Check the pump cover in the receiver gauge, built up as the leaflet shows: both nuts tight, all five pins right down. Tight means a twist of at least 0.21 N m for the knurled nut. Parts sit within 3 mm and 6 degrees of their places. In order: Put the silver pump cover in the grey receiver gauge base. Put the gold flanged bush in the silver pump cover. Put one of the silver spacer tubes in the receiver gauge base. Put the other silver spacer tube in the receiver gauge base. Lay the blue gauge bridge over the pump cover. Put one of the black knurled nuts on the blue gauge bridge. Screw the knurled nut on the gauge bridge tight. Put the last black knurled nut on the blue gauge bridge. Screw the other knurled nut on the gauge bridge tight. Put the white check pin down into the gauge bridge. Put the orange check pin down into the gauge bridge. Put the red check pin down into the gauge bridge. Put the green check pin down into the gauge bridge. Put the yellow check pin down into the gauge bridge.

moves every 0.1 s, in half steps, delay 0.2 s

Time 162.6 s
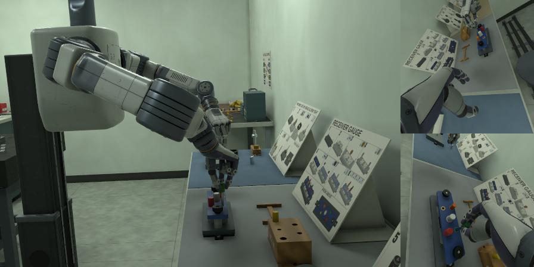C509 R511588548503600503566496575006t515537624i524555625m506560626r490543556l478542551e485521447 L513578653500600500459500591068t515495624i523412625m506412625r490460565l478461559e434498699

R500534500
R500532500
R500522500
R500512500e503500503
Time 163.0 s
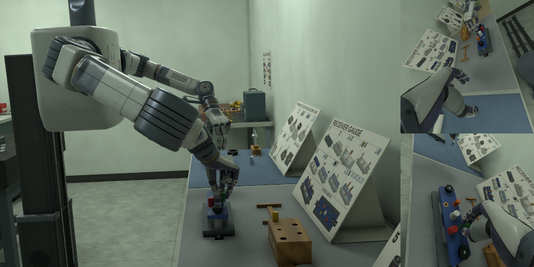C509 R511595548503600503566496575006t515537624i524555625m506560626r490543556l478542551e483525448 L513578653500600500459500591068t515495624i523412625m506412625r490460565l478461559e434498699

Re504496501
hold
hold
R500500500500506500500t501512496i498495498m500492497
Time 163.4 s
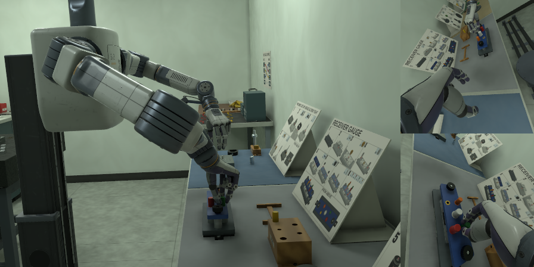C509 R511598548503600503566496575006t515537624i524555625m506560626r490543556l478542551e484526449 L513578653500600500459500591068t515495624i523412625m506412625r490460565l478461559e434498699

R500500500500510500500t500504499i499498499m500497499
R500500500500508500500t500499500i500501500m500501500
Rt500497500i500503500m500503500
Rt500495500i500505500m500505500
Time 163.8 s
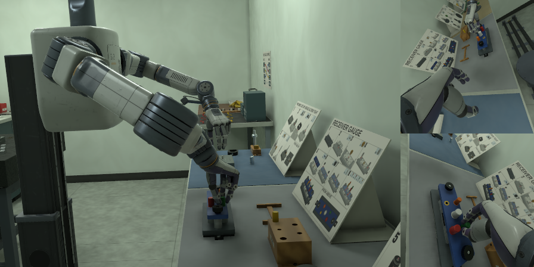C509 R511598548503600503569496572008t514536624i524555625m506561626r490543556l478542551e483527449 L513578653500600500459500591068t515495624i523412625m506412625r490460565l478461559e434498699

Rt501493500i500510500m500506499r500498504l501498502
Rt501495500i500508500m500503499l501497503
Ri500504500m501500500r500498507l501498506
R500496500t500495500i500504500m501502500
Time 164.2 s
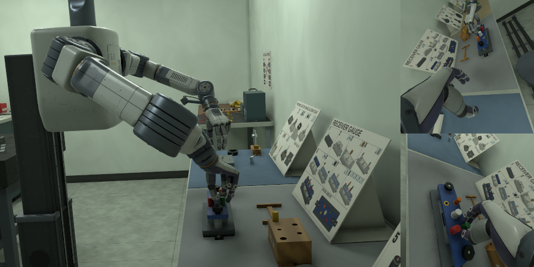C509 R511598548503600503569496572021t515530624i524563625m506567625r490542558l478540552e483528449 L513578653500600500459500591068t515495624i523412625m506412625r490460565l478461559e434498699

R500476500l500500503
R504456495m500502500r500500502l500500502
R524450476t500499500r500500502l500500502
R547458453499498502500r500500502
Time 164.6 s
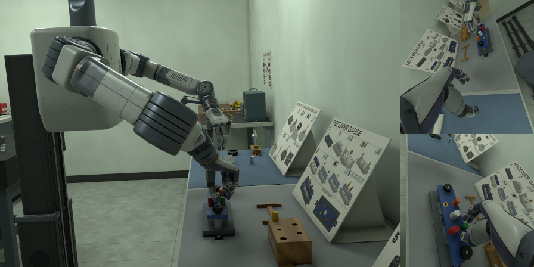C509 R511594548503600503569496572029t515525624i524568625m507569625r490540564l479539558e483527449 L513578653500600500459500591068t515495624i523412625m506412625r490460565l478461559e434498699

R564476437499496504500
R573492427e490442470
R576500424498498501500e492448477
R578500422498498501500
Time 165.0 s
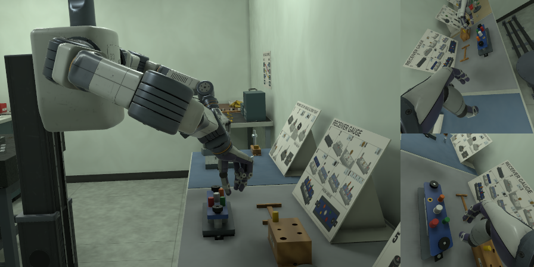C509 R521587537502600502568497573030t515524624i524569625m506569625r490540566l479539559e482517443 L513578653500600500459500591068t515495624i523412625m506412625r490460565l478461559e434498699

R575500426499496502500
R572502429
R553514446498498499500
R530526467
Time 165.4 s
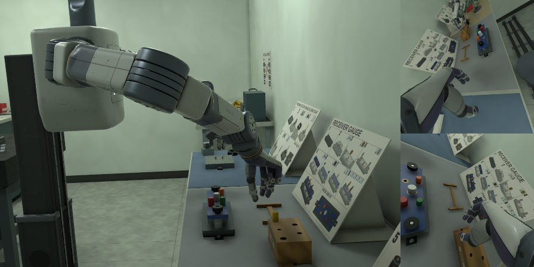C509 R538587521501600501567499575030t515524624i524569625m506569625r490540566l479539559e481507439 L513578653500600500459500591068t515495624i523412625m506412625r490460565l478461559e434498699

R512522487
R503512497
R500504500
R500502500
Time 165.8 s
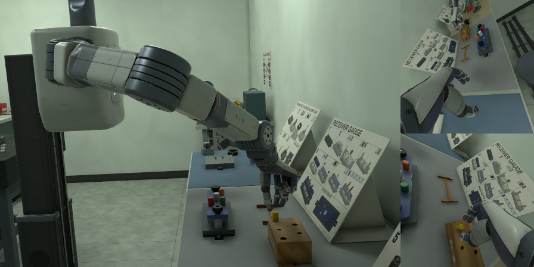C509 R544591515501600500566499575030t515524624i524569625m506569625r490540566l479539559e481506439 L513578653500600500459500591068t515495624i523412625m506412625r490460565l478461559e434498699

hold
hold
R499516502499500502500t500505500i500496500m500495500
R499530502
R499532502t500505500i500496500m500495500
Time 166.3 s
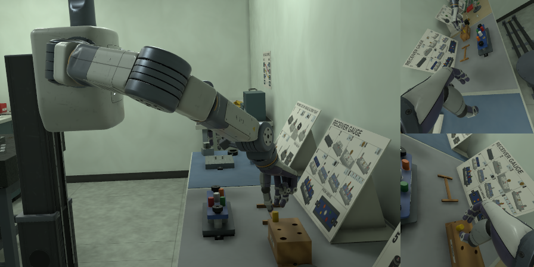C509 R544592515501600500566499575030t515525624i524569625m506569625r490540566l479539559e481506440 L513578653500600500459500591068t515495624i523412625m506412625r490460565l478461559e434498699

R500524500t500504500i500496500m500495500
R501514498t500504500i500496500m500495500
R498506499t500504500i500496500m500495500
R500502500t500504500i500495500m500495500
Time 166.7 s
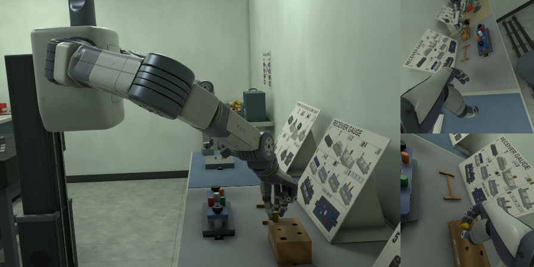C509 R544598515500600500566500575017t515531624i524563625m506562625r490540566l479539559e483509441 L513578653500600500459500591068t515495624i523412625m506412625r490460565l478461559e434498699

R500500500t500504500i500495500m500497500
Rt500499500i499495500m500500499
Rt500504499i499499500m500497499
Rt501511496i499497498m499494497r500500498l500500499
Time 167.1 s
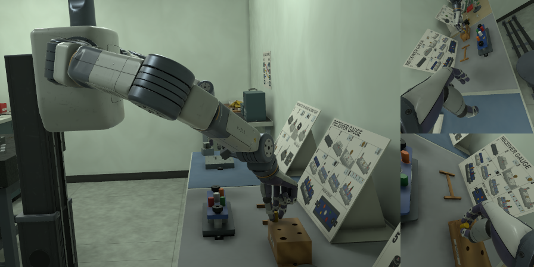C509 R544598515500600500566500575010t515533625i524558626m507558626r490540566l479539559e483510441 L513578653500600500459500591068t515495624i523412625m506412625r490460565l478461559e434498699

Rt501514496i499496498m499493498r500500497l501500497
Ri499495498m500494497
R500494500r500500497l501501497
R500486500m500493497r500500497e501488498
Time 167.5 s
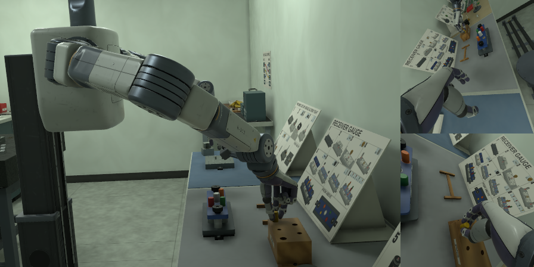C509 R544598515500600500566500575008t515535624i524558625m506558626r490540563l479539557e483510441 L513578653500600500459500591068t515495624i523412625m506412625r490460565l478461559e434498699

R500466500l500500498e498476493
R499446502r500500497l500500498e494472490
R499424502500498500500e490460485
R496410507500494500500r499501497l500501498
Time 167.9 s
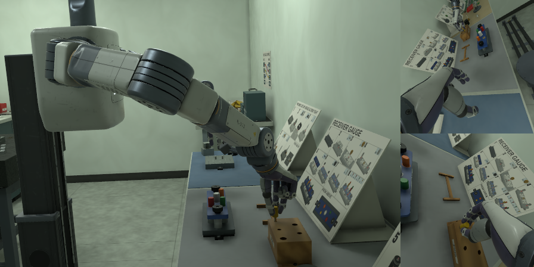C509 R544593515500600500566500575008t515535624i524558625m506558625r491540560l479540555e482507441 L513578653500600500459500591068t515495624i523412625m506412625r490460565l478461559e434498699

R477416529499490502500i499494498l500501498
R457432556499488502500
R443458577500486500500i499495498r500501499l500501499
R438482588500484500500
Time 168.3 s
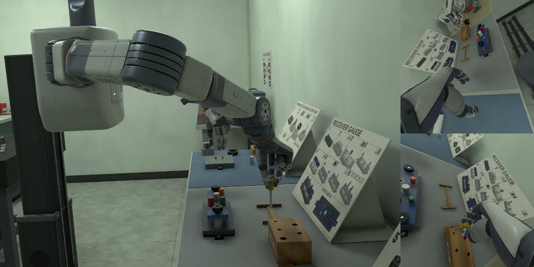C509 R541576519500600500562500578008t515535624i524558625m506558625r490541557l479541552e480499438 L513577653500600500459500591068t515495624i523412625m506412625r490460565l478461559e434498699

R433496591499484502500r500502499e534500533
R433500591501484502500e537504538
R433500591502484501500t500512496
R431500591500484500500t500511496
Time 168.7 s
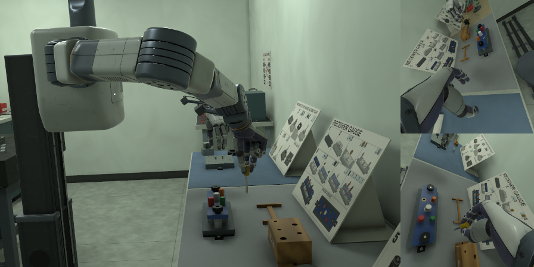C509 R527572538500600500553501585008t515535624i524558625m506558625r490543556l478542551e485498442 L513578653500600500459500591068t515495624i523412625m506412625r490460565l478461559e434498699

R431500591500484500500
R431504589502484501500
R442520579502486501500
R453540562499488502500e527538558
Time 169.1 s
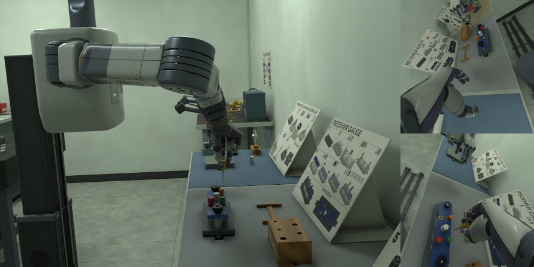C509 R512572557500600500542500591008t515535624i524558625m506557625r490543556l478542551e494501453 L513577653500600500459500591068t515495624i523412625m506412625r490460565l478461559e434499699

R474546534e514532537
R491542510t500512496
R501528498t500511497
R501512498
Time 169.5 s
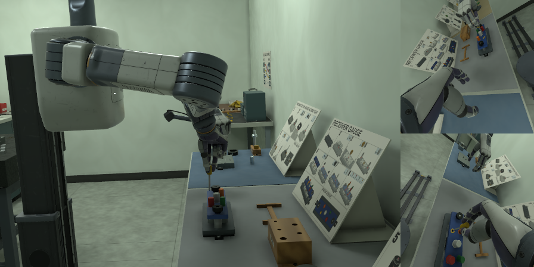C509 R504580568499600499536501593008t515535624i524558625m506557625r490543556l478542551e500509465 L513578653500600500459500591068t515495624i523412625m506412625r490460565l478461559e434498699

hold
hold
hold
R501504498502500494500
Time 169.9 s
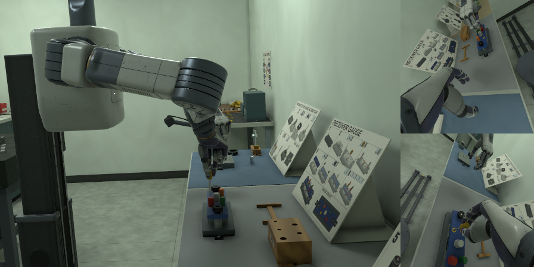C509 R504583568499600500536500593008t515535624i524558625m506557625r490543556l478542551e499511465 L513578653500600500459500591068t515495624i523412625m506412625r490460565l478461559e434498699

R501506498502500492500
R501506498
R502504501501500498500
R502504501
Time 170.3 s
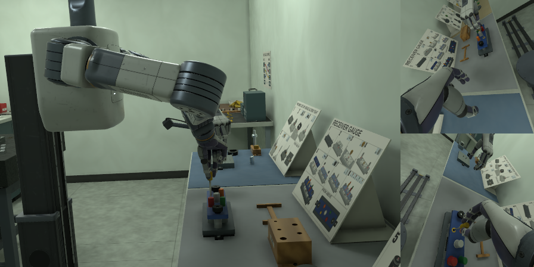C509 R504583568502600501536498593008t515535624i524558625m506557625r490543556l478542551e499513464 L513578653500600500459500591068t515495624i523412625m506412625r490460565l478461559e434498699

R500504500
R500506500
R500508500
R498506499
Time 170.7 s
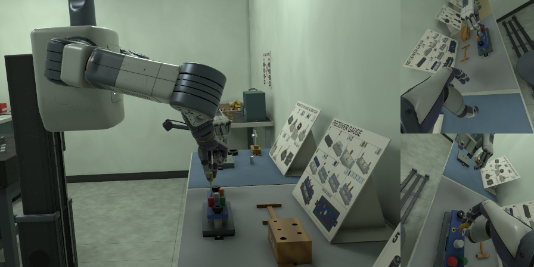C509 R504584568503600501536498593008t515535624i524558625m506557625r490543556l478542551e498514464 L513578653500600500459500591068t515495624i523412625m506412625r490460565l478461559e434498699

R498508499
R500518500
R500530500
R500534500
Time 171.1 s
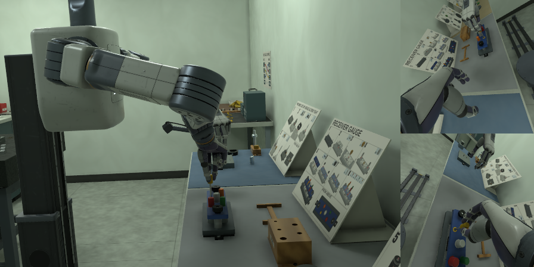C509 R504586568503600501536498593008t515535624i524558625m506557625r490543556l478542551e498515464 L513578653500600500459500591068t515495624i523412625m506412625r490460565l478461559e434498699

R500534500
R500534500
R500532500
R500522500
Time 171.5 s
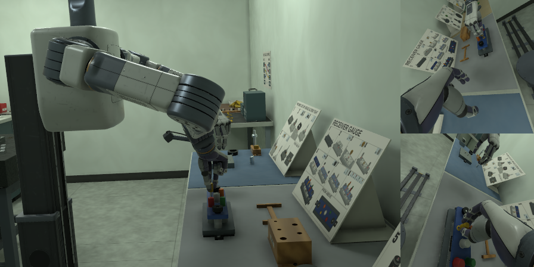C509 R504593568502600501536498593008t515535624i524558625m506557625r490543556l478542551e497520465 L513578653500600500459500591068t515495624i523412625m506412625r490460565l478461559e434498699

R500512500
hold
hold
R500502500500506500500t499509497i499496499m500495498
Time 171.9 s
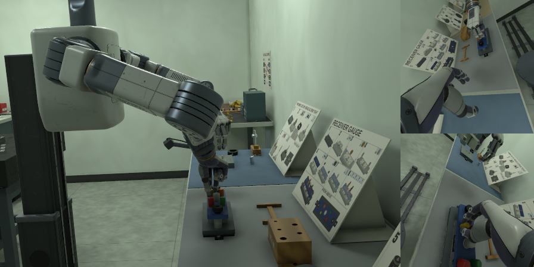C509 R504598568503600501536498593008t515535624i524558625m506557625r490543556l478542551e496523465 L513578653500600500459500591068t515495624i523412625m506412625r490460565l478461559e434498699

R502500501500510500500t500503499i500499499m500498499
R501500498500508500500t500499500i500501500m500501500
Rt500497500i500503500m500503500
Rt500495500i500505500m500505500
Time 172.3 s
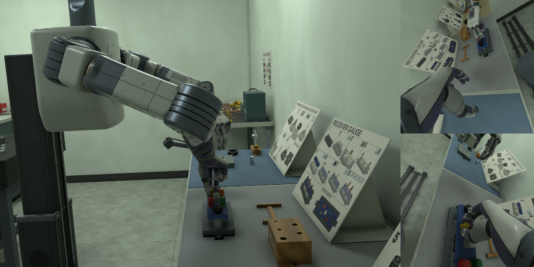C509 R504597568503600501540498592009t515534624i524558625m506558626r490543556l478542551e496525465 L513578653500600500459500591068t515495624i523412625m506412625r490460565l478461559e434498699

Rt500494500i500507500m500508500r500498503l500499501
Rt500497500i500504501m500505500r500498506l501498505
Rr500498506l500499504
R500496500t500496500i499504500m500504500r500500502l500499502
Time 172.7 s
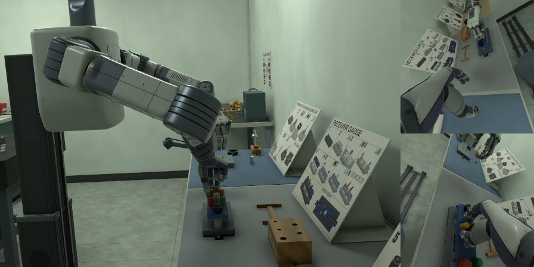C509 R504598567503600501541498591022t515529624i524565625m506565626r490542558l478541552e495525465 L513578653500600500459500591068t515495624i523412625m506412625r490460565l478461559e434498699

R499478502r500500502l500500502e506484500
R500454500r500500502e511466497
R500428494i500501500e512448487
R499412481499502502500r500500502l500500502e507436477
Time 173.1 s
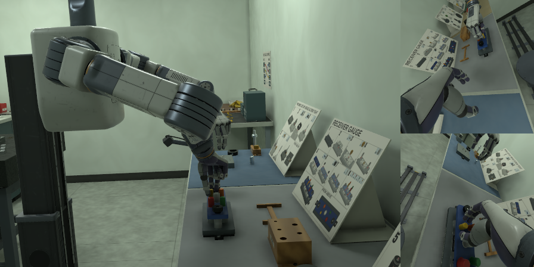C509 R504594568503600501541498591029t515525624i523569625m506569626r490541563l478540556e496524465 L513578653500600500459500591068t515495624i523412625m506412625r490460565l478461559e434498699

R499412460r500500502e492432454
R499424439e476434439
R498442418l501500501e457442425
R498462406499502502500e441452417
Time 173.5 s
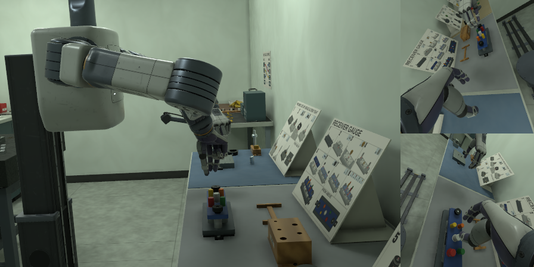C509 R504577562502600501542498591030t515524624i524569625m506570626r490541565l478540558e496512459 L513578653500600500459500591068t515495624i523412625m506412625r490460565l478461559e434498699

R495480399e426460410
R496490397
R496496397499502502500
R498500398
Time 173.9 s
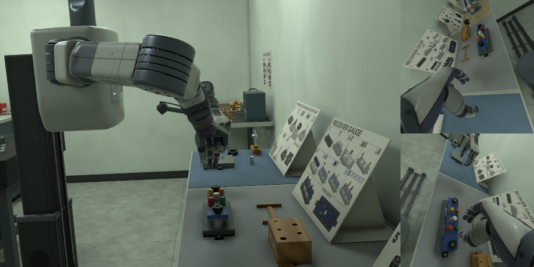C509 R503569541502600501543498590030t515524624i524569625m506570626r490541566l479540559e484501441 L513578653500600500459500591068t515495624i523412625m506412625r490460565l478461559e434498699

R497502399
R496504403498500501500
R498512427
R499520452499500502500
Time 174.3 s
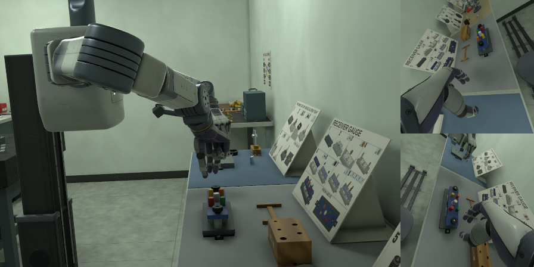C509 R503569519501600501544499590030t515524624i524569625m506570626r490541566l479540559e463497426 L513578653500600500459500591068t515495624i523412625m506412625r490460565l478461559e434498699

R500518479
R502512494
hold
hold
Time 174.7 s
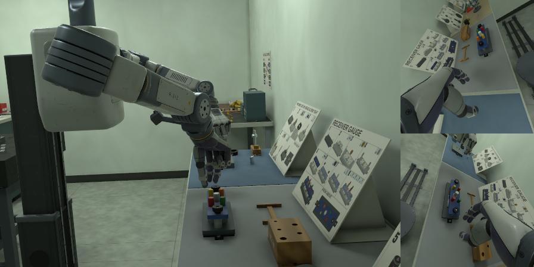C509 R502572510501600501544499590030t515524624i524569625m506570626r490541566l479540559e453497421 L513577653500600500459500591068t515495624i523412625m506412625r490460565l478461559e434498699

hold
hold
hold
hold
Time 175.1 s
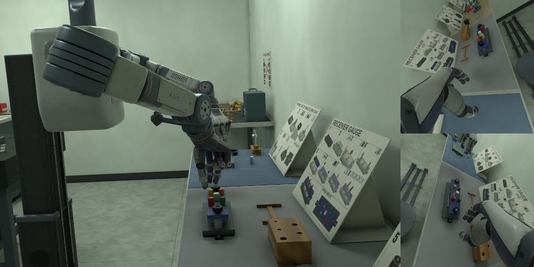C509 R502573510500600500544499590030t515524624i524569625m506570626r490541566l479540559e453497422 L513577653500600500459500591068t515495624i523412625m506412625r490460565l478461559e434498699

hold
hold
hold
hold
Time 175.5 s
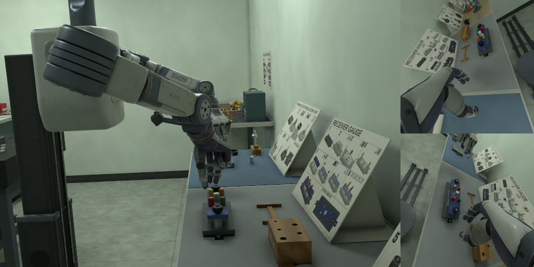C509 R502573510500600500544499590030t515524624i524569625m506570626r490541566l479540559e453497422 L513578653500600500459500591068t515495624i523412625m506412625r490460565l478461559e434498699

hold
hold
hold
hold
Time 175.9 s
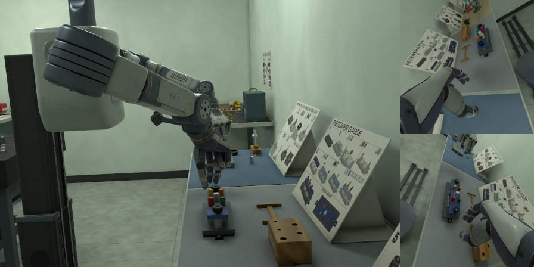C509 R502573510500600500544499590030t515524624i524569625m506570626r490541566l479540559e453497422 L513578653500600500459500591068t515495624i523412625m506412625r490460565l478461559e434498699

done
